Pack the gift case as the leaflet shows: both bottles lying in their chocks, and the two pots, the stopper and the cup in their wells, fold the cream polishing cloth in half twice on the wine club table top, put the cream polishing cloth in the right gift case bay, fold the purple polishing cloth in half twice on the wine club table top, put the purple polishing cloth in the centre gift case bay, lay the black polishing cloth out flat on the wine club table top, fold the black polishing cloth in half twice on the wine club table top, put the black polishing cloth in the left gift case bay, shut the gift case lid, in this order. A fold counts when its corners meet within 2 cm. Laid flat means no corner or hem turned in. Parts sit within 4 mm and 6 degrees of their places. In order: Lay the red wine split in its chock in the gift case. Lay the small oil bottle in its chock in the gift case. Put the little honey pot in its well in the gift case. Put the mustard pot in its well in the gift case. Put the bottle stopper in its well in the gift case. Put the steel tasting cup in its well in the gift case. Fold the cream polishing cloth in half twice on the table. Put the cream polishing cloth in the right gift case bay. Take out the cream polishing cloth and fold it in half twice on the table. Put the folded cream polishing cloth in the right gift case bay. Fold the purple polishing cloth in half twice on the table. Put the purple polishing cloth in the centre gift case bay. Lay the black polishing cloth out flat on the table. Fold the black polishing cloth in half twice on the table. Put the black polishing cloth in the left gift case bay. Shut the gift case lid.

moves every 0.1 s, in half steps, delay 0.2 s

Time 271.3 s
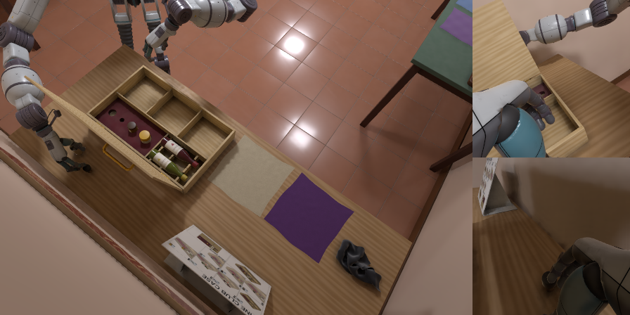C566 R350829387548587511511507401056t521519653i530595654m506597655e270786510 L426795513487598512571500571059t521482653i530402654m505402655e530789591

hold
hold
Ri499502500
R500502500t500499500i499503500m500501500
R498498500
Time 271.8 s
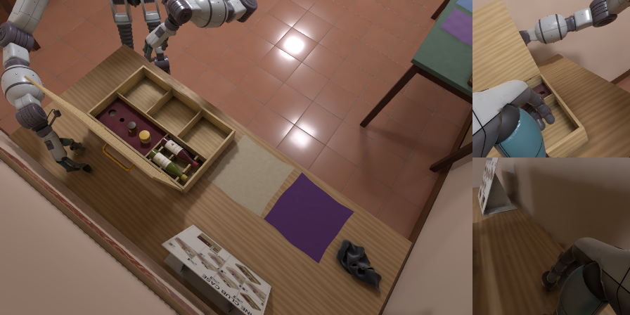C566 R350829387548587512512507401056t521519653i530596654m506597655e270786510 L426795513487598512571500571059t521482653i530402654m505402655e530789591

R498494500i500503501
R498490498t500498500i500505501m500502500
R498488496t500498500i500502500
R498488496502500498500i500500499
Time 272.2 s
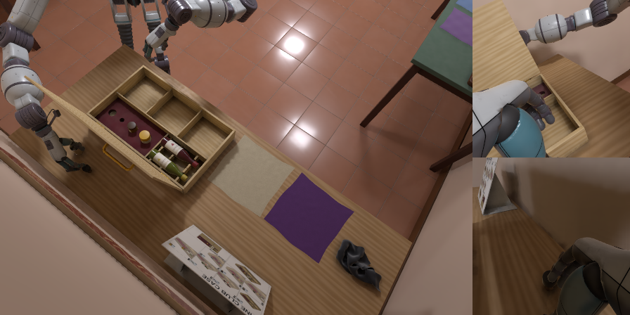C566 R350829387548587512512507401059t521519653i529599655m506597655e269785510 L426795513487598512571500571059t521482653i530402654m505402655e530789591

R498490496
R500492496i500499500
R504496492
R508500490502500500500
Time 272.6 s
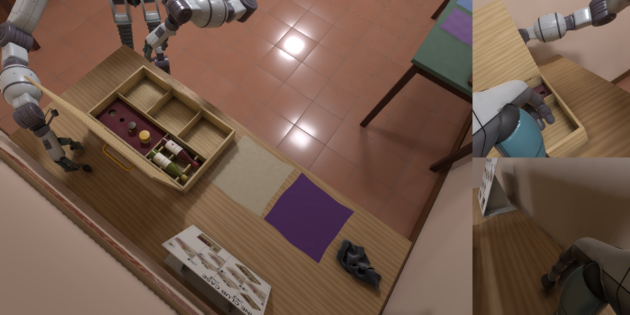C566 R349826387549586513512508401062t521517653i530600654m506599655e270784509 L426795513487598512571500571059t521482653i530402654m505402655e530789591

R508502490
R506502490
R506502490
R508500490502498500500
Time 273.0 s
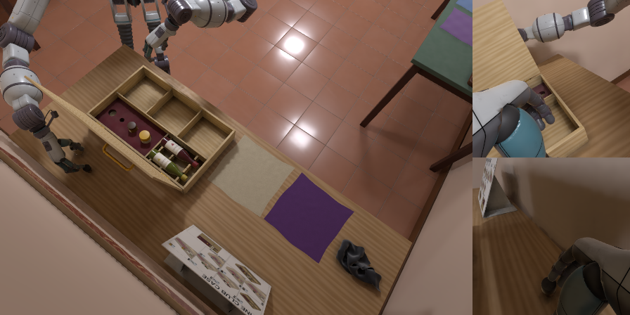C566 R351826385549586514512509401062t521517653i530600655m506599655e272784507 L426795513487598512571500571059t521482653i530402654m505402655e530789591

R508500490
R508500488
R506504490
R506502490
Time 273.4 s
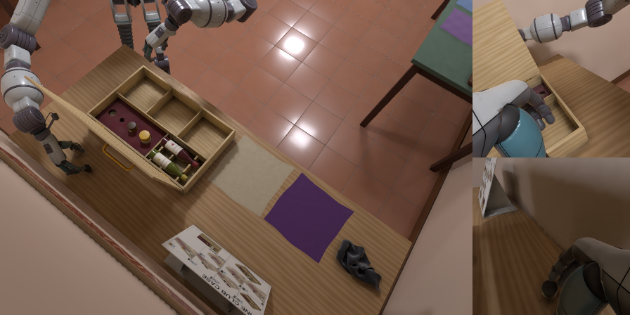C566 R352826383549586515513510401062t521517653i530599655m506599655e275783505 L426795513487598512571500571059t521482653i530402654m505402655e530789591

R508500490502500500500
R508500490
R508502490
R508502490500498502500
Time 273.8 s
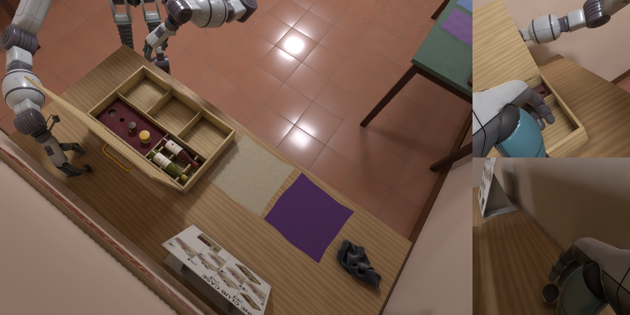C566 R353826381549586516513511401062t521517653i530599655m506599655e278783503 L426795513487598512571500571059t521482653i530402654m505402655e530789591

R506502490502498502500
R506502492
R508504492
R508504492500500500500
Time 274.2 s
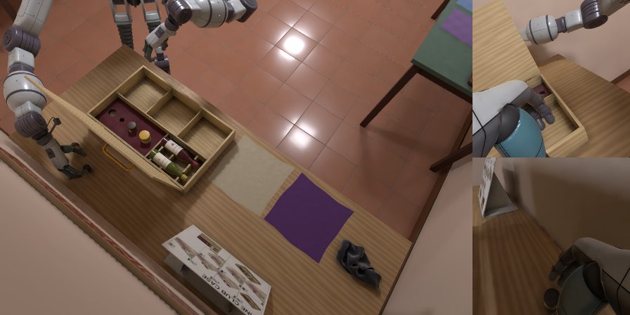C566 R355827379548586517514512402062t521517653i530599655m506599655e281782501 L426795513487598512571500571059t521482653i530402654m505402655e530789591

R504506494
R500512498
R500512500
R500512502
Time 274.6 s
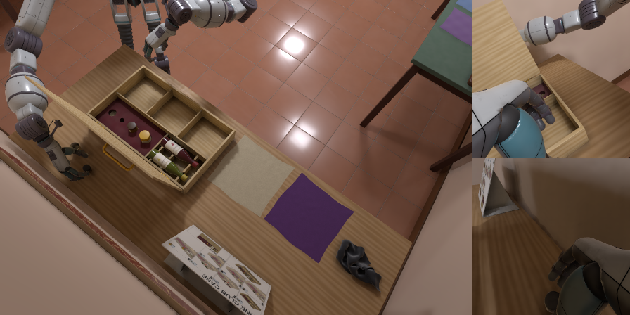C566 R356828377548586518514513402062t521517653i530599655m506599655e284782500 L426795513487598512571500571059t521482653i530402654m505402655e530789591

R500512500
R500514500
R502512500
R500512500
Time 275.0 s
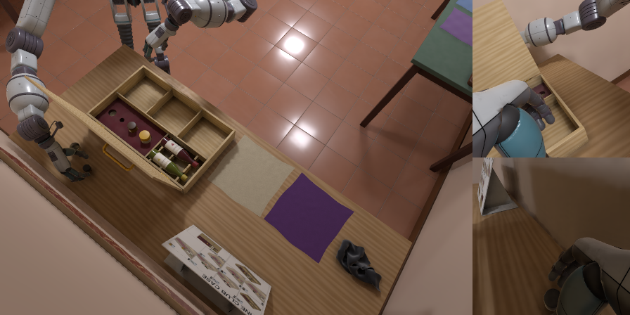C566 R356830377548586518514513402062t521517653i530599655m506599655e284783500 L426795513487598512571500571059t521482653i530402654m505402655e530789591

R500512500
R500512500
R500512500
R498510500
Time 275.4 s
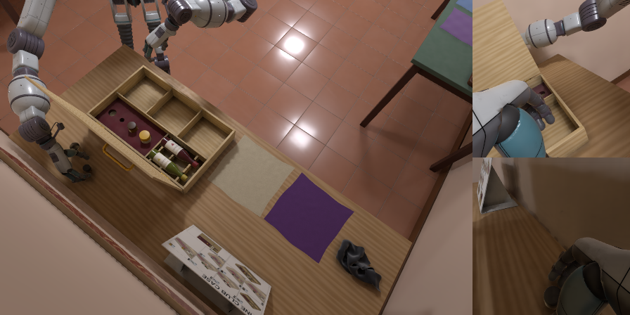C566 R356833377548586518514513402062t521517653i530599655m506599655e285784500 L426795513487598512571500571059t521482653i530402654m505402655e530789591

hold
R500502500
hold
hold
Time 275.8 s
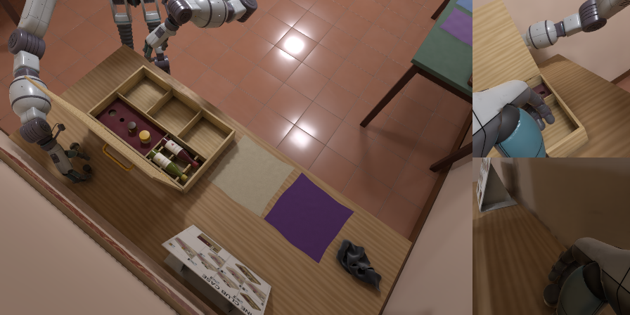C566 R356835377548586518514513402062t521517653i530599655m506599655e285784501 L426795513487598512571500571059t521482653i530402654m505402655e530789591

R500498500496502500500
R498496500494504498500t500504500i500497500m500499500
R498496500492504498500t500501500i500499500
R498496498492504498500t500505500i500496500m500495500
R498498498490504500500t500504500i500495500m500495500
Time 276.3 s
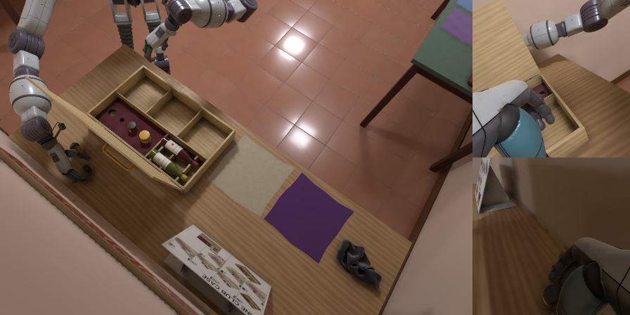C566 R356834377549586514512510401060t521518653i529598655m506599655e284785502 L426795513487598512571500571059t521482653i530402654m505402655e530789591

R498498498492504498500m500495500
R500498498494502498500i500499500m500499500
R500498498t500506499i500496499m500498499e494496500
R500500500t500499500i500499500m500499500
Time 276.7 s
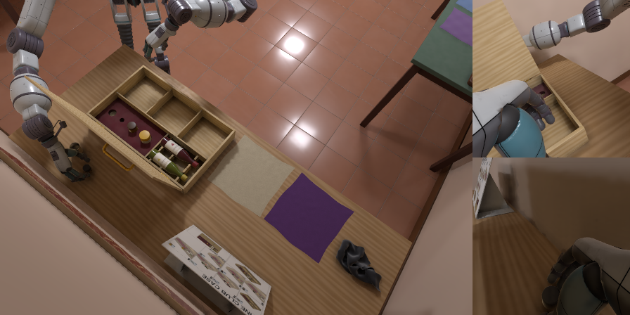C566 R356834376550586508509504401051t521522653i529593655m506593654e282787504 L426795513487598512571500571059t521482653i530402654m505402655e530789591

Rt500503500i500496500m500498500
Rt500499500i500500501m500500501
hold
Rt500505499i500497499m500498499
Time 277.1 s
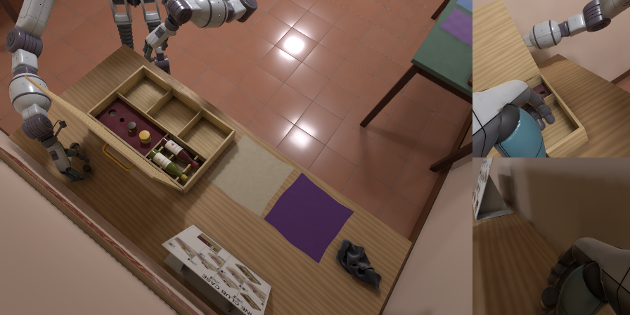C566 R355834376550586507509503400047t521525653i529591654m506592654e281786504 L426795513487598512571500571059t521482653i530402654m505402655e530789591

Rt500501501i500498500m500498500
Rt500502500i500497500
Rt500505500i500495500m500498500
Rt500502500i500498500m500498500
Rt500501500i500499500m500499500
Rt500505499i500496499m500497499
Rt500502500i500498500m500497500
Rt500504500i500495500m500495500
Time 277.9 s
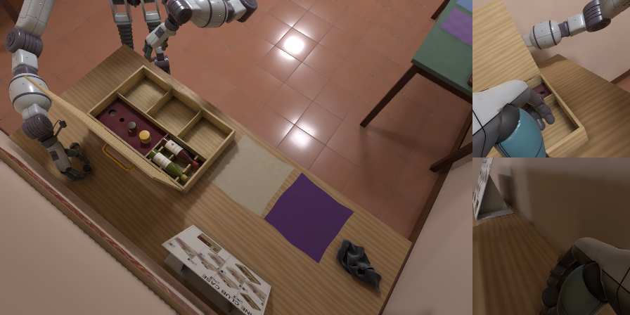C566 R355834376550586507509503400038t521529653i529586655m506589655e281786504 L426795513487598512571500571059t521482653i530402654m505402655e530789591

Rt500502501
Rt500503500i501496500m500495500
Rt500499500i501500500m500495500
Rm500495500
